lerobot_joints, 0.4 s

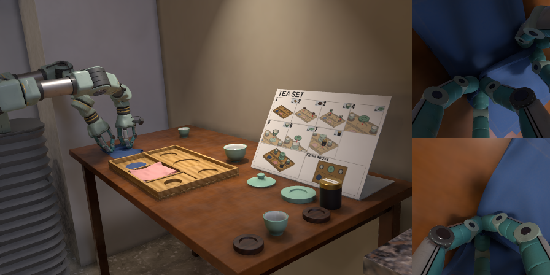R joints 95 -4 -117 58 -96 82 34, 584 41 16, 3 0 -100, -100 1 -3, 1, tips 0 -4 148, 7 3 146, -11 8 147. L joints 99 15 -118 113 -139 80 83, 494 39 20, 38 0 -93, 93 0 38, 2, tips 0 6 149, 9 -7 149, -8 -5 149. Torso joints 301. Base. Camera -27 -1546 442, 53 81 -24, 82 -56 -7
{"right_j1.pos": 94.5, "right_j2.pos": -3.7, "right_j3.pos": -116.7, "right_j4.pos": 57.6, "right_j5.pos": -95.9, "right_j6.pos": 81.5, "right_j7.pos": 34.4, "right_grip.pos": 1, "right_thumb_x.pos": 0.0, "right_thumb_y.pos": -4.0, "right_thumb_z.pos": 147.7, "right_index_x.pos": 7.2, "right_index_y.pos": 3.2, "right_index_z.pos": 146.0, "right_middle_x.pos": -10.8, "right_middle_y.pos": 7.9, "right_middle_z.pos": 147.1, "left_j1.pos": 98.7, "left_j2.pos": 15.4, "left_j3.pos": -117.7, "left_j4.pos": 113.1, "left_j5.pos": -139.0, "left_j6.pos": 80.2, "left_j7.pos": 83.4, "left_grip.pos": 1, "left_thumb_x.pos": 0.0, "left_thumb_y.pos": 6.3, "left_thumb_z.pos": 148.5, "left_index_x.pos": 8.8, "left_index_y.pos": -6.5, "left_index_z.pos": 148.7, "left_middle_x.pos": -7.7, "left_middle_y.pos": -5.1, "left_middle_z.pos": 148.9, "t1.pos": 300.8, "forward.pos": 0.0, "left.pos": 0.0, "turn_left.pos": 0.0}

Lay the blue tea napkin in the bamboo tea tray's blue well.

{"right_j1.pos": 97.8, "right_j2.pos": -3.0, "right_j3.pos": -116.0, "right_j4.pos": 59.4, "right_j5.pos": -95.0, "right_j6.pos": 83.9, "right_j7.pos": 33.8, "right_grip.pos": 0, "right_thumb_x.pos": 0.0, "right_thumb_y.pos": 7.0, "right_thumb_z.pos": 142.0, "right_index_x.pos": -1.8, "right_index_y.pos": -1.3, "right_index_z.pos": 140.4, "right_middle_x.pos": 0.9, "right_middle_y.pos": -0.3, "right_middle_z.pos": 141.1, "left_j1.pos": 101.8, "left_j2.pos": 16.1, "left_j3.pos": -115.9, "left_j4.pos": 114.4, "left_j5.pos": -135.8, "left_j6.pos": 81.5, "left_j7.pos": 81.5, "left_grip.pos": 0, "left_thumb_x.pos": 0.0, "left_thumb_y.pos": -6.5, "left_thumb_z.pos": 142.3, "left_index_x.pos": -5.6, "left_index_y.pos": 3.2, "left_index_z.pos": 139.9, "left_middle_x.pos": 6.2, "left_middle_y.pos": 3.7, "left_middle_z.pos": 140.1, "t1.pos": 300.8, "forward.pos": 0.0, "left.pos": 0.1, "turn_left.pos": 0.0}
